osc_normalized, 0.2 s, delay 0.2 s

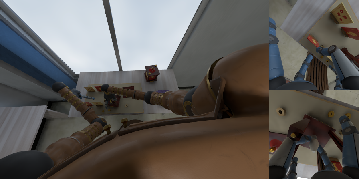R 528 98 839, 0 0 -100, 75 67 0, 34, tips 0 -27 179, 118 0 177, 0 26 179, -116 0 177. L 576 397 970, 0 0 -100, 95 -31 0, 24, tips 0 22 179, 145 0 158, 0 -21 179, -145 0 158. Camera 95 -20 1846, 41 -15 -90, -35 -94 0

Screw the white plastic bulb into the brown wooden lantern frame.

[0.000, 0.000, 0.000, 0.000, 0.000, 0.000, 0.59, 0.000, 0.000, 0.000, 0.090, 0.000, -0.060, 0.000, 0.000, 0.000, -0.067, 0.000, -0.038, 0.000, 0.000, 0.000, 0.000, 0.000, 0.000, 0.76, 0.000, 0.000, 0.000, 0.000, 0.000, 0.000, 0.000, 0.000, 0.000, 0.000, 0.000, 0.000]
